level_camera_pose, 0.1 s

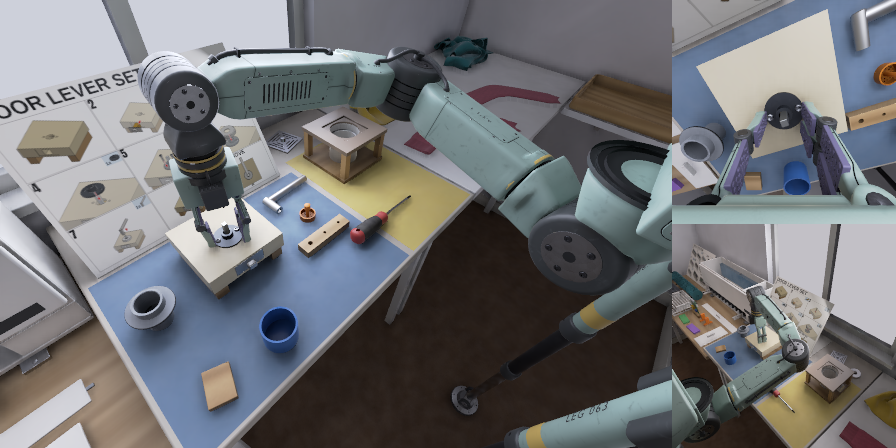R -170 417 347, 0 100 0, 90 0 44, 43. Base. Camera 504, 3 75 67, 100 -4 0
R457604337500600500590500544043 B500500500

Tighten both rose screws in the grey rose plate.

R457604337500600500598500522036
